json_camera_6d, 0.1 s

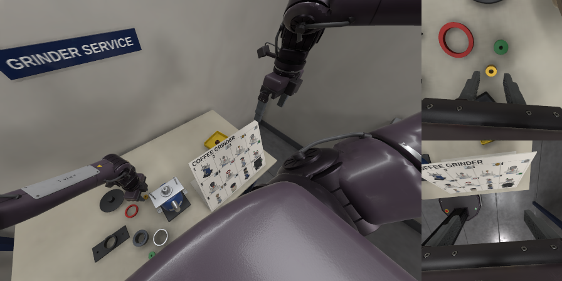R 192 -99 454, 0 64 77, 79 -48 39, 110. L -332 266 695, 0 64 77, 3 -77 64, 40. Base. Camera 752, 0 -64 -77
{"right": {"position": [0.192, -0.099, 0.454], "rotation": [-0.618, -0.607, 0.500, 0.786, -0.476, 0.394], "gripper": 0.110}, "left": {"position": [-0.332, 0.266, 0.695], "rotation": [-1.000, -0.021, 0.014, 0.025, -0.770, 0.638], "gripper": 0.040}, "base": [0.000, 0.000, 0.000]}

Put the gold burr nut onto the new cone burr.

{"right": {"position": [0.192, -0.099, 0.454], "rotation": [-0.618, -0.606, 0.501, 0.786, -0.476, 0.394], "gripper": 0.110}, "left": {"position": [-0.332, 0.265, 0.694], "rotation": [-1.000, -0.024, 0.018, 0.030, -0.769, 0.639], "gripper": 0.040}, "base": [0.000, 0.000, 0.000]}
